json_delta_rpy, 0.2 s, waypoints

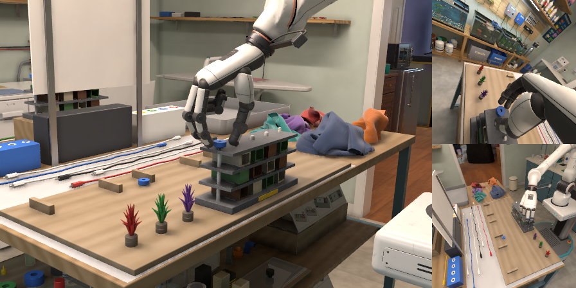R 520 173 1014, 1 0 -100, 62 78 1, 34, tips 21 38 177, 34 94 178, 9 94 177, -14 58 94, -30 55 85. Base. Camera -74 975 1233, 59 -78 -23, -79 -61 3

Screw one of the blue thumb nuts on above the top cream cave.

{"arm": {"position": {"x": 0.1, "y": -0.2, "z": -0.6}, "rotation": {"roll": 0.2, "pitch": 0.5, "yaw": 16.5}, "thumb": {"thumb_x": -0.3, "thumb_y": -0.5, "thumb_z": -0.7}, "index": {"index_x": 0.0, "index_y": 0.1, "index_z": 0.0}, "ring": {"ring_x": -0.1, "ring_y": 0.2, "ring_z": -0.1}, "little": {"little_x": 0.3, "little_y": 0.0, "little_z": 0.1}}, "base": {"forward": -0.1, "left": 0.0, "turn_left": 0.0}}
